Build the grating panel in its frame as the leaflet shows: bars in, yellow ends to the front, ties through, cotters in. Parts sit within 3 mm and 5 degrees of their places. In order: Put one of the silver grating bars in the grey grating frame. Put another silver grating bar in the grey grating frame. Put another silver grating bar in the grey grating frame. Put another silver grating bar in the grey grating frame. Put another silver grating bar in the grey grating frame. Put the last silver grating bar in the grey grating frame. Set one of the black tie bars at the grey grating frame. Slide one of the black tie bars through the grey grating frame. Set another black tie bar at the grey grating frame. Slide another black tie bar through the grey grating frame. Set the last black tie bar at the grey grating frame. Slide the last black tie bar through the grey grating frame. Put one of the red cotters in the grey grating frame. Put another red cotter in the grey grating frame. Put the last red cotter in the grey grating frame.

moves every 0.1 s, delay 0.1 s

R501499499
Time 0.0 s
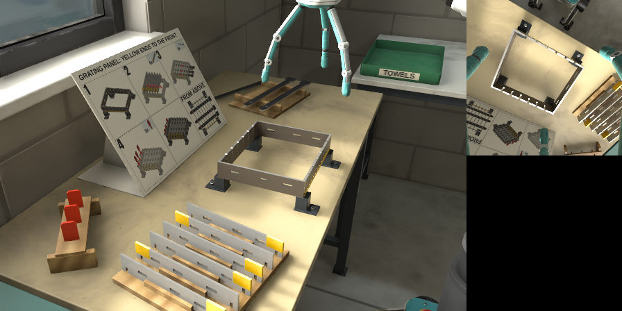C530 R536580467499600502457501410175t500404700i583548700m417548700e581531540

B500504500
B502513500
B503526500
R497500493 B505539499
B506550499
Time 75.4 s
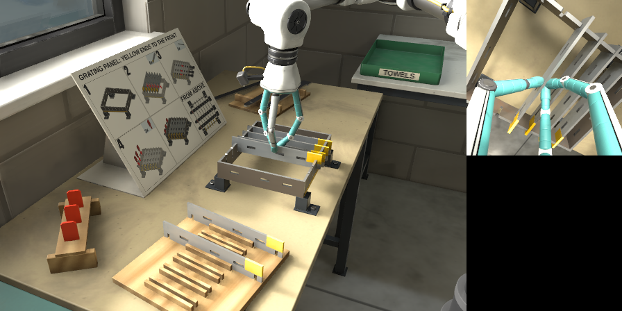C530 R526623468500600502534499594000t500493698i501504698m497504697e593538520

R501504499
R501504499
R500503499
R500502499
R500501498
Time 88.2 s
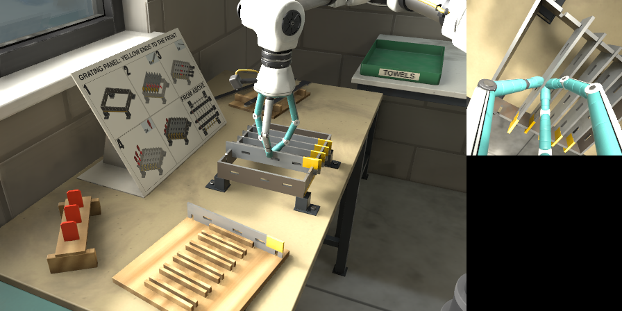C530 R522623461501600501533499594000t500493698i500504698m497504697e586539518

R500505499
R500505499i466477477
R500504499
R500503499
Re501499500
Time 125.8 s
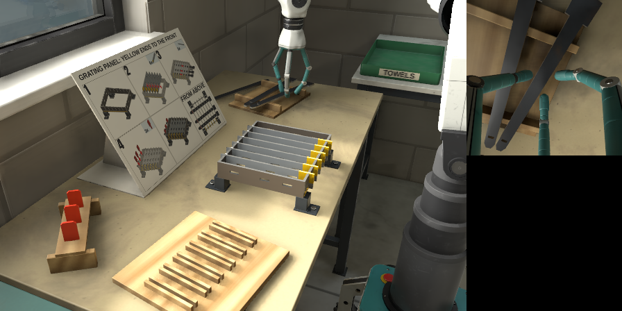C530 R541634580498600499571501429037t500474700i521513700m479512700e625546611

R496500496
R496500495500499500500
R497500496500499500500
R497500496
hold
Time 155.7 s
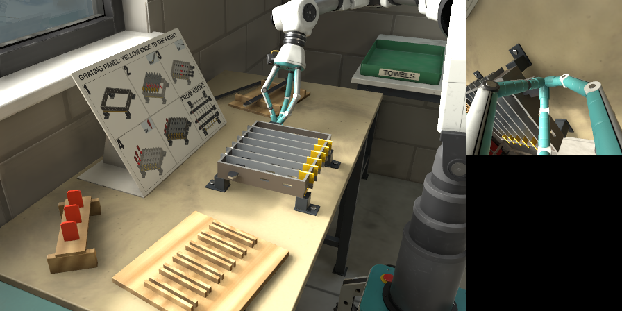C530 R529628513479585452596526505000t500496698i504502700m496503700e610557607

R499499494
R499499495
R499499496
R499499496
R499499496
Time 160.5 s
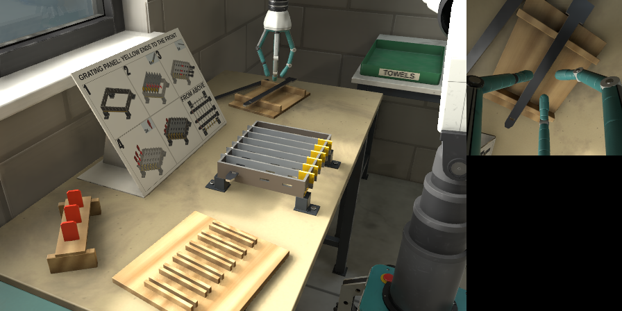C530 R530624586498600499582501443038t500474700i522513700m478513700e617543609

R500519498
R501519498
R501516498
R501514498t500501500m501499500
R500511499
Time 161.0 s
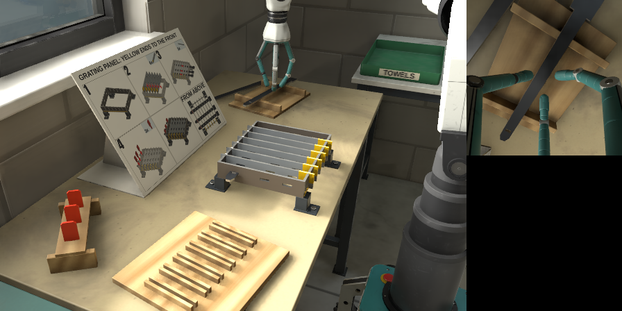C530 R530631585499600499582501442038t500474700i522513700m478513700e617545609

R500508500500500500500
hold
R501501499
hold
hold
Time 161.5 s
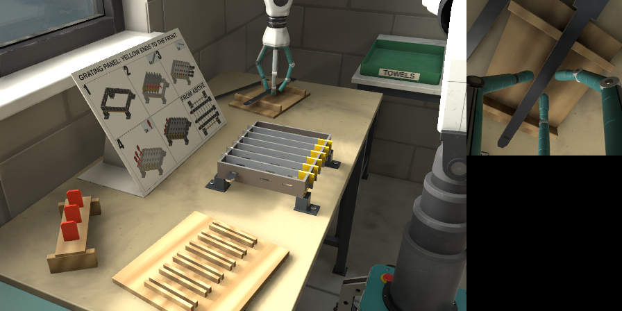C530 R530634585499600499582500442037t500475700i522513700m479512700e617547609

R501500498
R501501498
hold
hold
Rt500503500i497498500m503499500
Rt500506500i495497500m505498500
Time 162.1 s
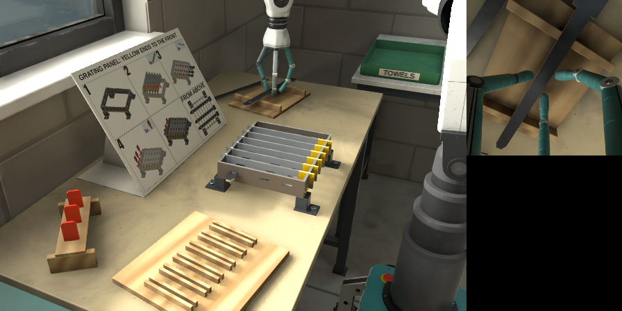C530 R530635585499600499582500442037t500475700i522513700m479512700e617547609

Ri495497500m505497500
Rt500500499i495497500m505497500
Ri495497500m505497500
Ri495496500m500500499
Ri494496499
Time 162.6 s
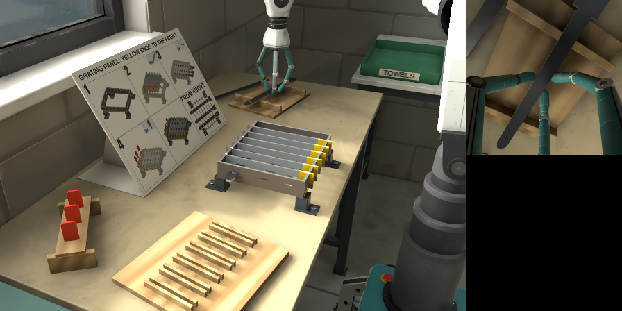C530 R530635585499600499582500442024t500477699i514509700m486509700e617547609

Rt500499500i494496499
Ri494496499
Ri495496499
Rt500503499i496496498m503498499
Rt500512497i488491494m513492496
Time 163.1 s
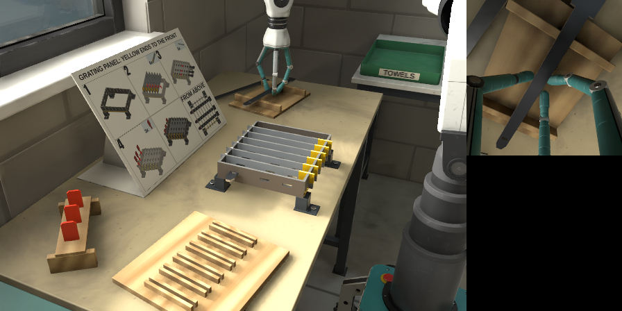C530 R530635585499600499582500442023t500476699i508506700m484510699e617547609

Rt500519494i479486489m521487491
Rt500521493i478484488m520488491
Rt500522492i482483490m514488493
Rt500522493i484483491
Rt500520494i485482491
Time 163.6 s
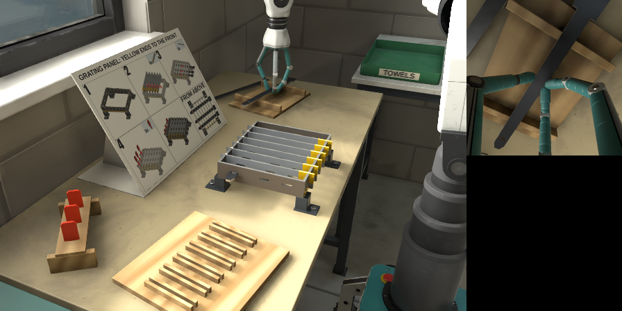C530 R530635585499600499582500442011t500479698i502506697m493506696e617547609

Ri485481491m513487494
hold
Ri486480491
hold
Ri487479491m513487493
hold
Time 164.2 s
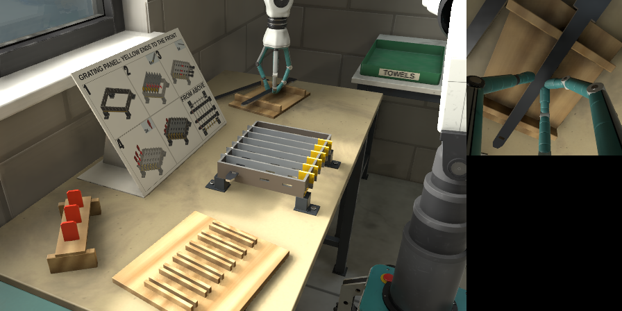C530 R530635585499600499582500442011t500478699i502505698m493505697e617547609

hold
R500497499i488479490m512487493
R500496499
R500494499t500522493i489478491
R501492499i490479491m511487494
R501490498
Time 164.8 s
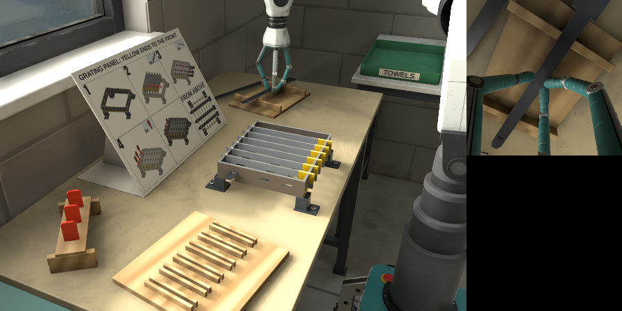C530 R530634585499600499582500442011t500477699i502504698m493504696e617547609

R501489498
R500488498i491479492m510488495
R500488499
R500489499
R500491498m509488494
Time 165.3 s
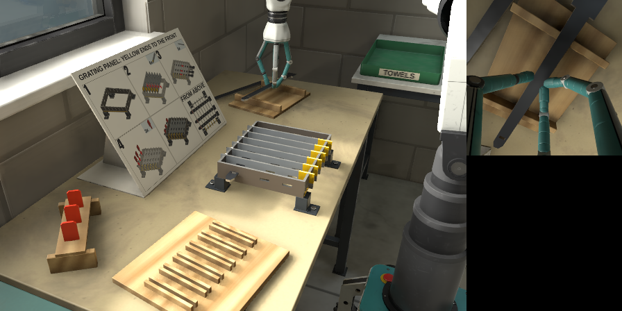C530 R530630585499600499582500442011t500477699i503503698m493504697e617546609

R501493498
R501494498
Ri491479492m508487494
hold
hold
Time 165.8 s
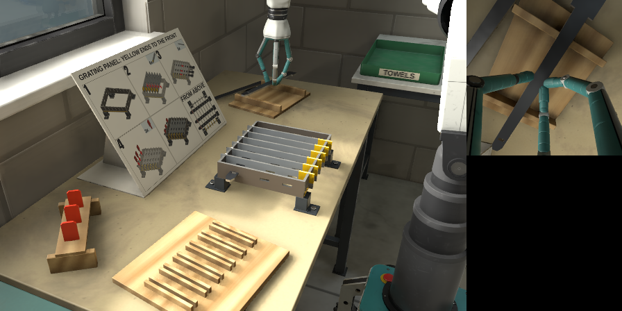C530 R530628585499600499582500442011t500476699i503503698m493503696e617545609

R503498496
R505498492500499500500t500524492m507487495e504498501
R509497488500498500500
R513497484500497500500
R515497482500497500500i492480493m507486495
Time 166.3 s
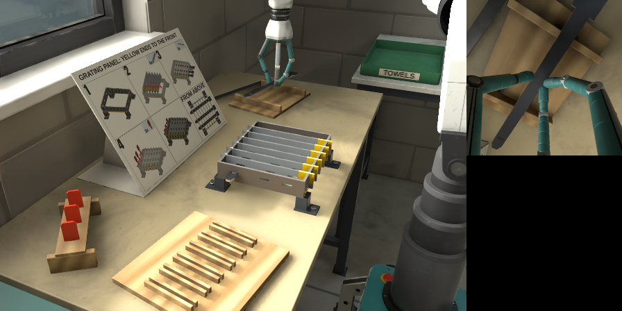C530 R532628583499600499582500443011t500476699i503503698m493503696e618544610

R517498480500497500500
R518498478500497500500
R518498477500497500500
R518497477501496500500
R518497478501496499500
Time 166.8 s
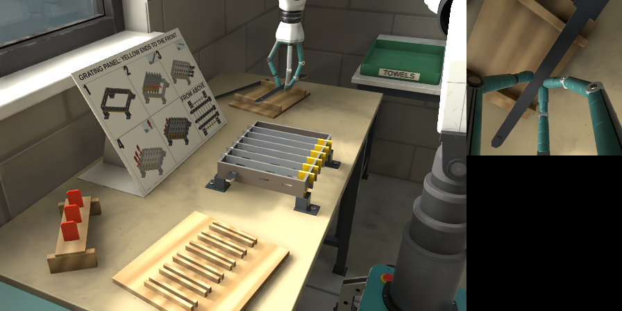C530 R540628574498600499585501447011t500476699i502503698m493503697e622544610

R519497477500496499500
R519497476500497499500e508498501
R519497477500497500500
R518497478500497500500
R518498478500497499500
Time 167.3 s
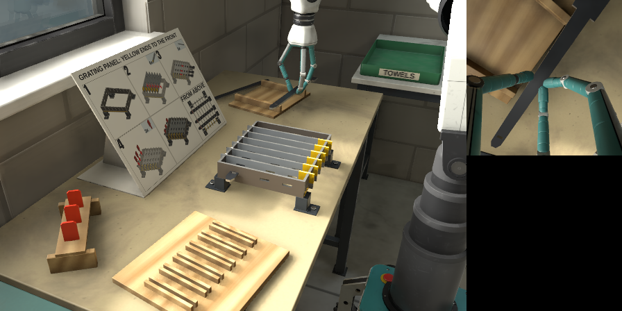C530 R548628565499600500588501452011t500476699i502503698m493503697e625544611

R518498478500496499500
R518497477
R518497477500496500500i493481493m506486495
R517498477500497500500
R516498477500496500500
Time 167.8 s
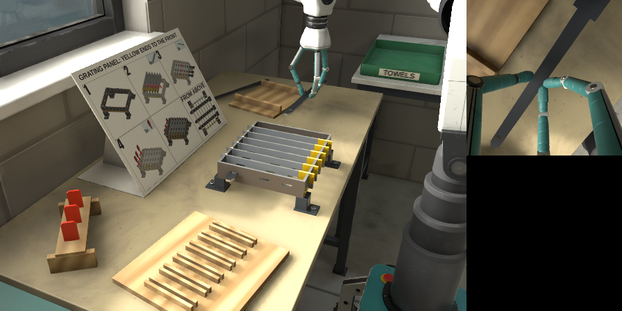C530 R557628555500600500590500457011t500476699i502503698m493502697e626544611

R514499476500497499500e497497500
R512499475500497499500
R508500474
R504500473500498500500
R498501472
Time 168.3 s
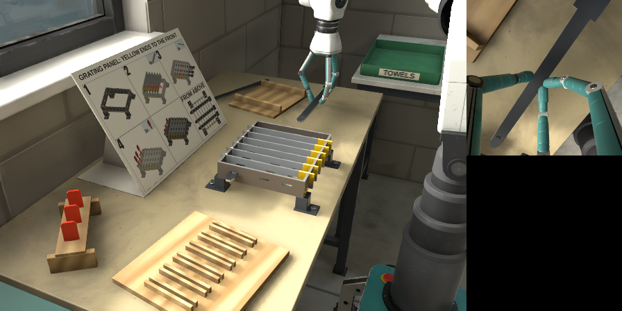C530 R562628545500600500592500461011t500476699i502503698m493502697e623543610

R493501473
R491501476
R491500480
R494499484
R496498488
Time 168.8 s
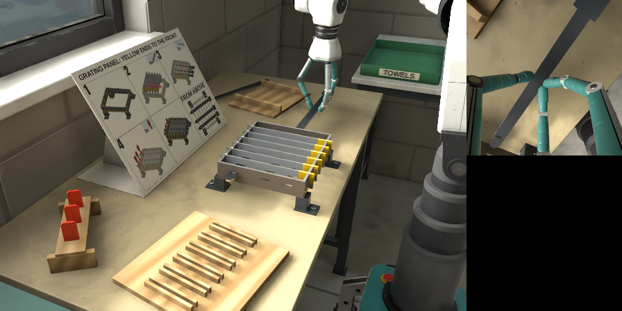C530 R559629535500600500592500462011t500476699i502503698m493502697e611543608

Rt500525491i494481494m507486495
R500498496
hold
hold
hold
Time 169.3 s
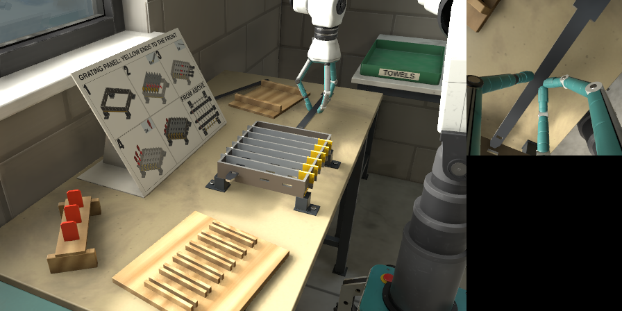C530 R559629533500600500592500462011t500476699i502503698m493502697e608543607

R500498498
hold
R500498497500499500500
R500498496
R499498495500498501500
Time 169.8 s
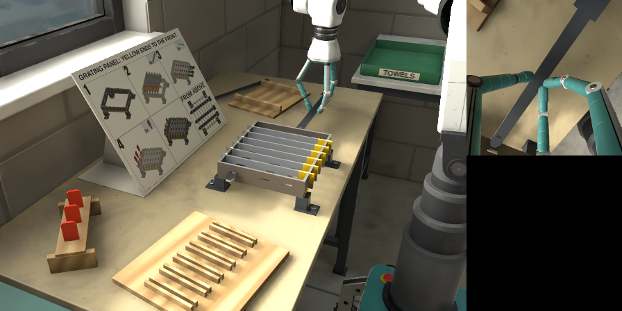C530 R558629532500600500593500462011t500476699i502503698m493502697e607543606

R499498495
R499498495
R499498496500499500500
R499498496
R499498497500499500500
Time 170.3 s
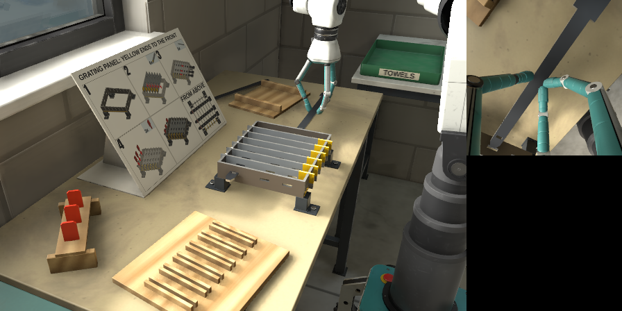C530 R558629531500600499593500464011t500476699i502503698m493502697e606543606

hold
hold
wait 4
R500499498499500500500
Re503499501
R499499497
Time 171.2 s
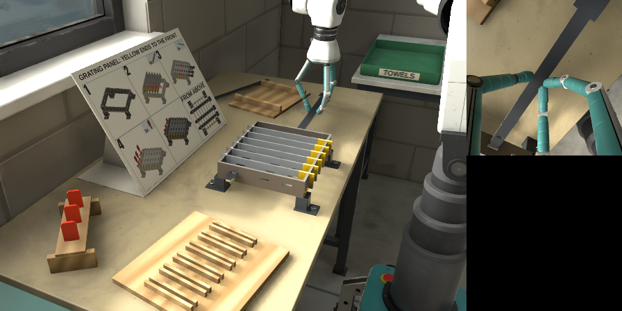C530 R558629530500600499594500465011t500476699i502503698m493502697e606543606

hold
R499498496
R500498496
R500498496
R499498495
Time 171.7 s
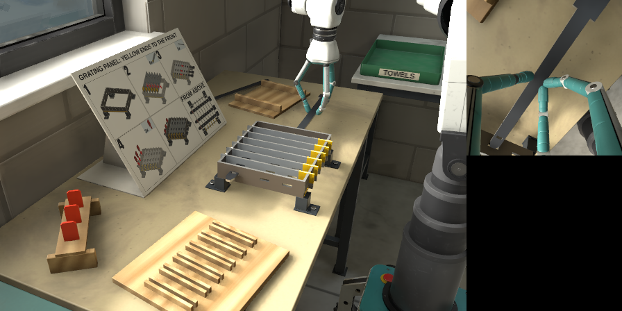C530 R557629530500600498594499465011t500476699i503503698m493502697e605543606

R500498499
hold
R501498499
R501498498
hold
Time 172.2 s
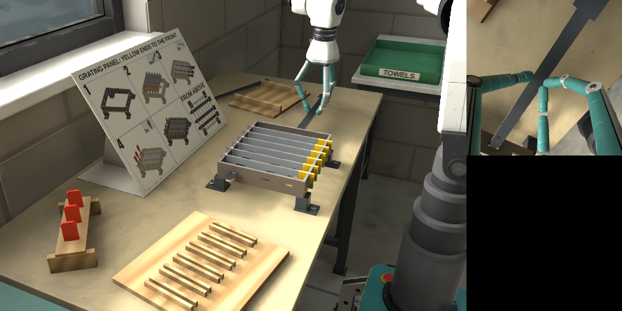C530 R557629530500600498594500465011t500476699i503503698m493502697e605543606

hold
hold
R501498499
R501498500
hold
R501499499501500499500
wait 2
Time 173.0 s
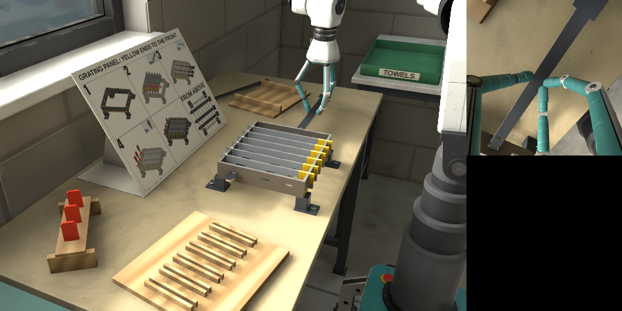C530 R558629530500600499594499465011t500476699i503503698m493502697e605543606

R500498499501500500500
hold
R500498498
R499498497
R499498496
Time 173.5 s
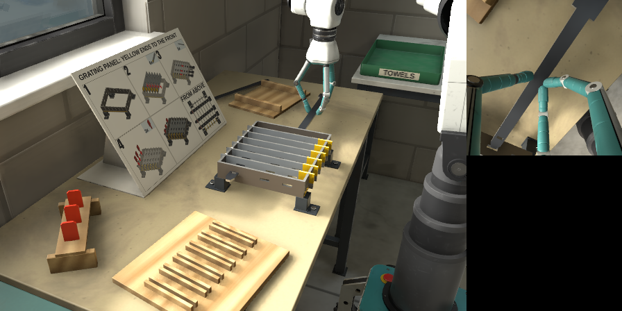C530 R557629530501600500594499465011t500476699i503503698m493502697e604543605

R499498496
hold
R500498497
R500498497
R499498496
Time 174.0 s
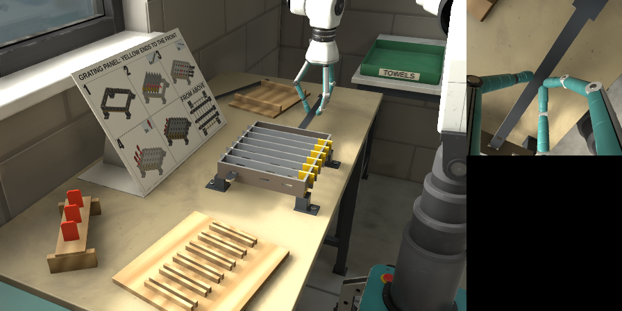C530 R557629529501600500594499465011t500476699i503503698m493502697e603543605

hold
R500499496
hold
R500498497
R499498497
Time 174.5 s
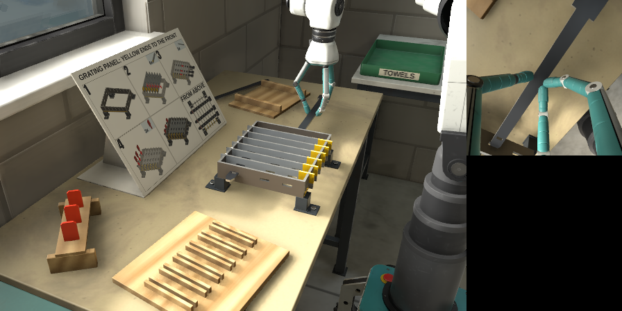C530 R557629528501600500594499465011t500476699i503503698m493502697e602543604

R499498497
hold
R500499497
hold
hold
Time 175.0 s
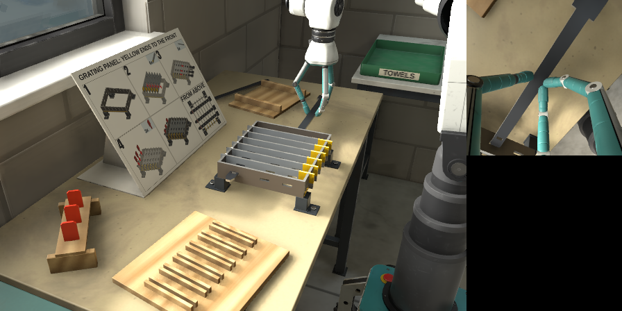C530 R556629527501600500594499465011t500476699i503503698m493502697e601543604

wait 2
R500497498
R500497497
R499497496
R499497495
R498497494501500500500
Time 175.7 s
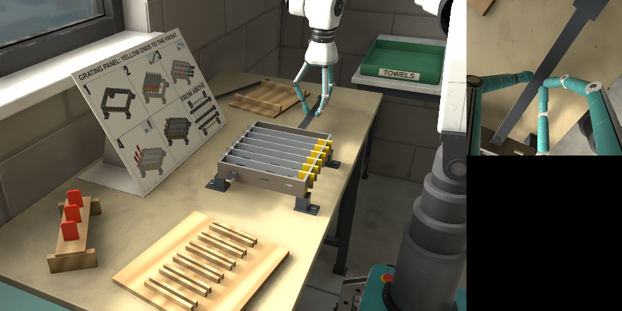C530 R556629527501600500594499465011t500476699i503503698m493502697e600543604

R498497493
R498498493
R498498493
R498499493
R498498493
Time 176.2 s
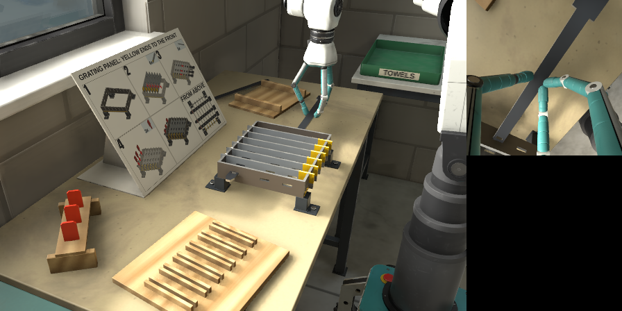C530 R555629524501600500594499465011t500476699i503503698m493502697e597542602

R498498493
R498498493
R498498493
R497498493
R498498493
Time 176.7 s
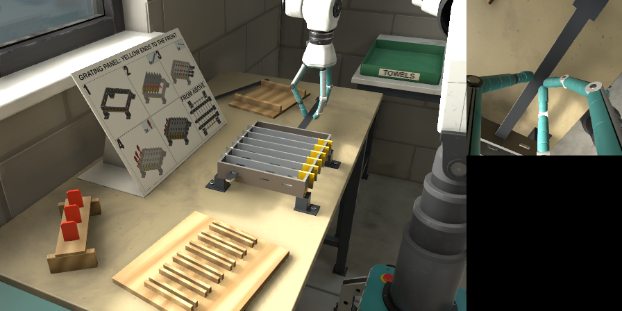C530 R554629522501600500594499465011t500476699i503503698m493502697e594542601

R498498492
R498498492
R497498492
R497498493
R498498493
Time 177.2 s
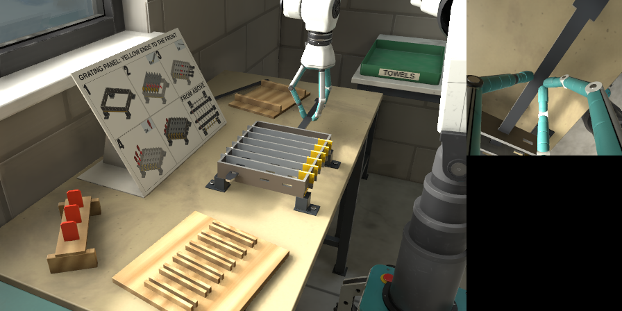C530 R553629519501600500594499465011t500476699i503503698m493502697e591542599

R498498493
R498499493
R498499493
R498499493
R498498493
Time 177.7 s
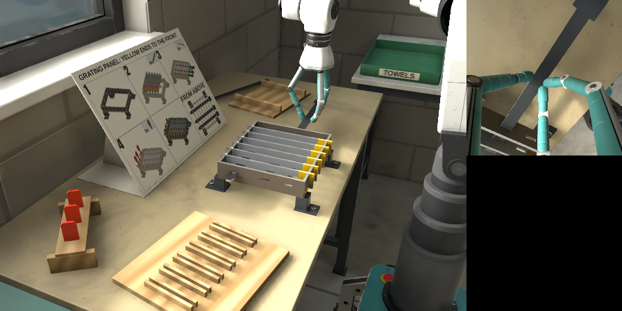C530 R551629517501600500594499465011t500476699i503503698m493502697e588542597

R498498493
R498498493
R498499493
R498499493
R498498493
